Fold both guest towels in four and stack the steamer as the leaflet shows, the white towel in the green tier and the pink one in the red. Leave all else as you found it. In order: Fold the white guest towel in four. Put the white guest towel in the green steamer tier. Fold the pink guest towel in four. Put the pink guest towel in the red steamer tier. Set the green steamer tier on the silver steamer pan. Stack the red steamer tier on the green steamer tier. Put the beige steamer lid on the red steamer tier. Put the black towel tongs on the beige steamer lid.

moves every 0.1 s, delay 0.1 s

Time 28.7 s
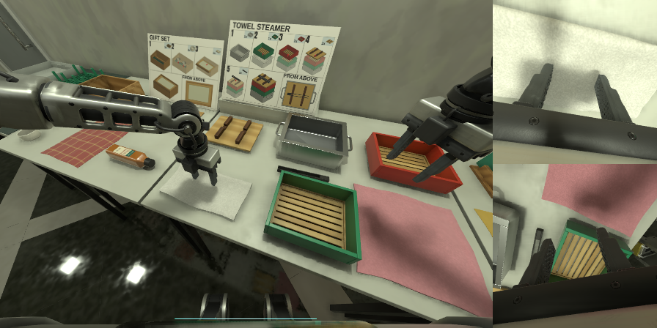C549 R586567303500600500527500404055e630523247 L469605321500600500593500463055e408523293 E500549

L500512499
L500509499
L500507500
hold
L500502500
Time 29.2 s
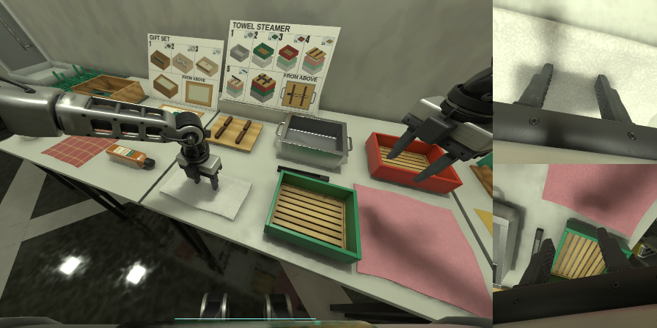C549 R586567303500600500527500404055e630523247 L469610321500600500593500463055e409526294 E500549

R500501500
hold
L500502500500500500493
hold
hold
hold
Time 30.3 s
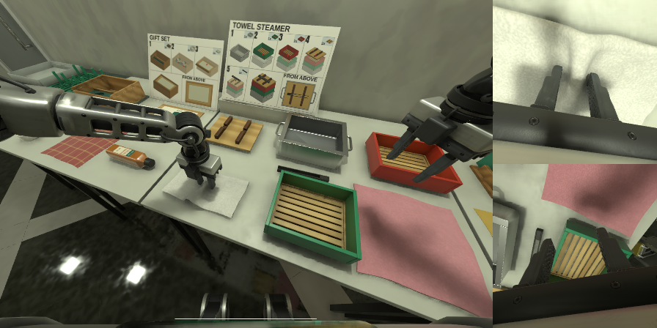C549 R586567303500600500527500404055e630523247 L470610321500600501593500463033e409526294 E500549

hold
L500502499500500500493
hold
hold
L499502500499500500493
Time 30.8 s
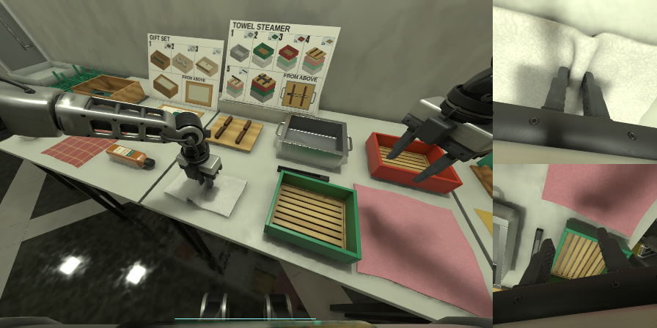C549 R586567303500600500527500404055e630523247 L470610321500600501593500463020e409526294 E500549

hold
hold
hold
L499502499500500501495
hold
hold
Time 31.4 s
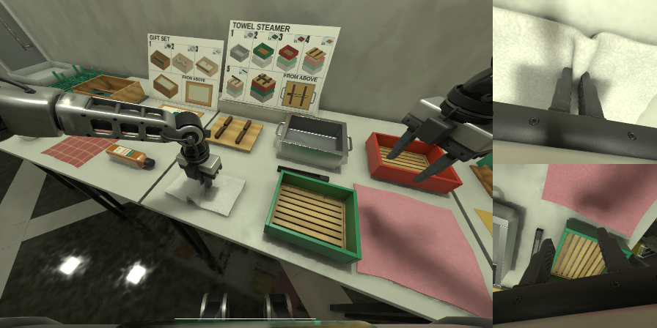C549 R586567303500600500527500404055e630523247 L470610321500600500593500463010e409526294 E500549

hold
L500502500500500500495
L500502500500500500495
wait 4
L499495499
L499487499
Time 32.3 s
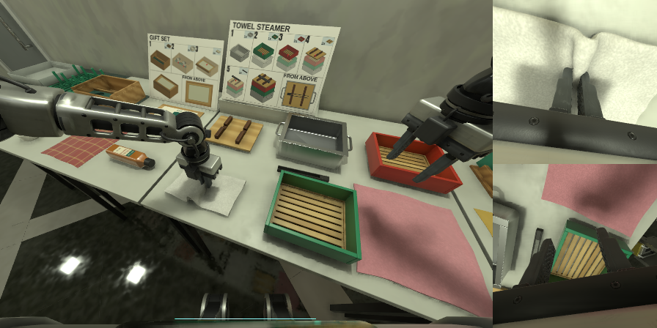C549 R586567303500600500527500404055e630523247 L470610321500600501593500463009e409526294 E500549

L500478499
L501472500
L500469500
L500469499
L501469499
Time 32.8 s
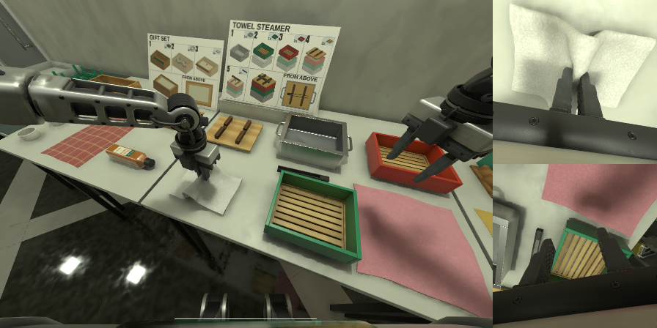C549 R586567303500600500527500404055e630523247 L469598321500600501593500463009e407520292 E500549

L502470500e500483496
Re500498499 L503470499e502483497
L505471498e502486498
L508472498e504486500
L511473497e507487501
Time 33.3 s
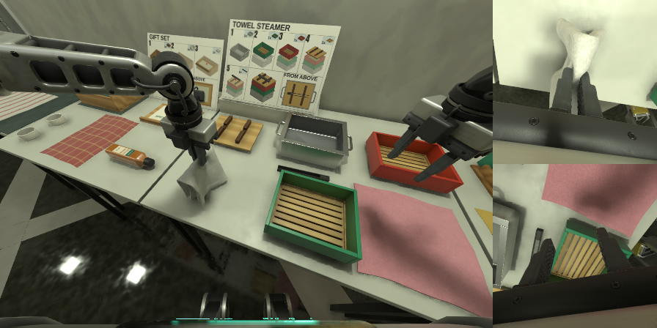C549 R586566303500600500527500404055e630522247 L471580320500600501593500463009e407511290 E500549

L516475496e511487502
L520478495500499500500
L522480493
L524484491500499500500
L526487492
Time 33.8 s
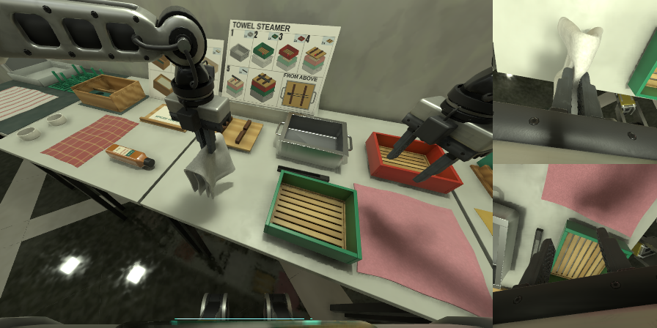C549 R586567303500600500527500404055e630522247 L480567318500600501593500464009e413504292 E500549

L527490493499499500500
L528494492
L528497491500499499500
L529499491e525494505
L530501492
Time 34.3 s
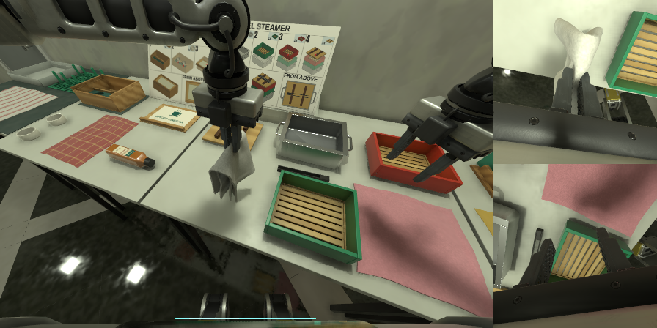C549 R586567303500600500527500404055e630522247 L495562313500600500594500466009e426501295 E500549

L530502492
L529502491
L529501491
L530501491
L530502491
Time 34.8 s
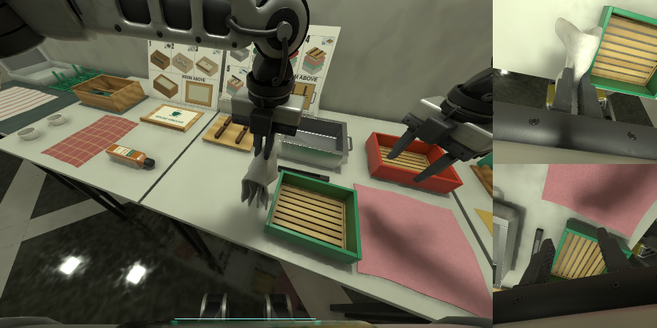C549 R586567303500600500527500404055e630522247 L512563308500600500594500466009e441500298 E500549

L529502491
L528501491
L528501491
L523502493e523499496
L515501495
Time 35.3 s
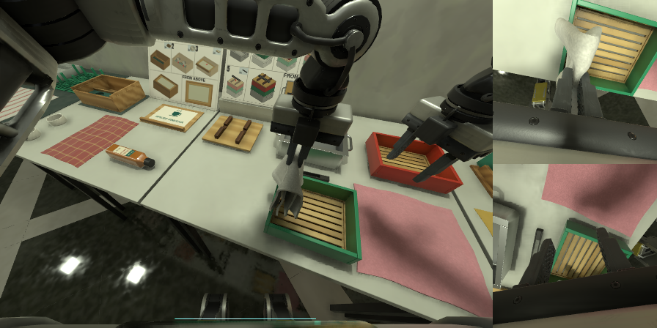C549 R586567303500600500527500404055e630522247 L528564303500600500594500466009e457501298 E500549

L507500498
hold
L500500500
L500500500
hold
